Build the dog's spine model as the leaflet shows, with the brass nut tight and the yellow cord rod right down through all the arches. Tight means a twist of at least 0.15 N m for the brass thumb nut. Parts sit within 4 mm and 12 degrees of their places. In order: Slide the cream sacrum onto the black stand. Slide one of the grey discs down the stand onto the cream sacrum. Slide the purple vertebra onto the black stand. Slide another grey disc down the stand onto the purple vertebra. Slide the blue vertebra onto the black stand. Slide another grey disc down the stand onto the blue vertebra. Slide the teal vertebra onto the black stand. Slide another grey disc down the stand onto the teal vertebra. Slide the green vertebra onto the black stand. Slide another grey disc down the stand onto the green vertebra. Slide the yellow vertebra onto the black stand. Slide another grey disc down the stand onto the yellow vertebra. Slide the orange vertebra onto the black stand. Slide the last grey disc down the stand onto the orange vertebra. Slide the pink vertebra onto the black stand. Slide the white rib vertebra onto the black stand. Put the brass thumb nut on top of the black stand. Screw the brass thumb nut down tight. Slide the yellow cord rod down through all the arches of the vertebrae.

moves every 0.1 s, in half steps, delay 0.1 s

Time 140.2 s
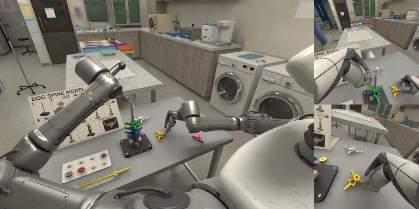C531 R512644425466594495487500599011t515531634i516570636m507547580r489544571e620619403 L462582405543587525547503412010t515469634i517433636m507452576r489455567e413584302

hold
hold
L515500506500498500500
L528502512
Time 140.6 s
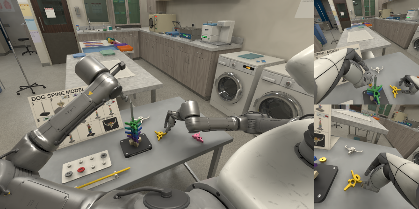C531 R512644426466594495487500599011t515531634i516570636m507547580r489544571e619619403 L463582405543587526547503412010t515469634i517433636m507452576r489455567e413584303

L532504511500498500500
L526506508
L515510504
L506514501
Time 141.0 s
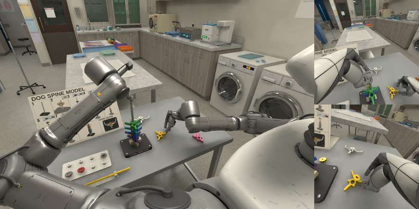C531 R512644426466594495487500599011t515531634i516570636m507547580r489544571e619619403 L468583408543587526548503412010t515469634i517433636m507452576r489455567e415586307

L502514498
L502516498
L502520498
L502522498
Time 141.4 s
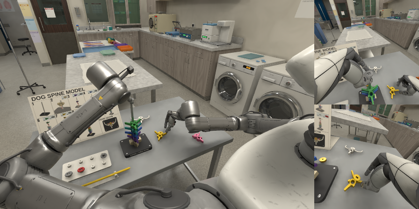C531 R512644426466594495487500599011t515531634i516570636m507547580r489544571e619619403 L468588408543587526548503412010t515469634i517433636m507452576r489455567e415589306

L502518498
L502516498
L502510500
hold
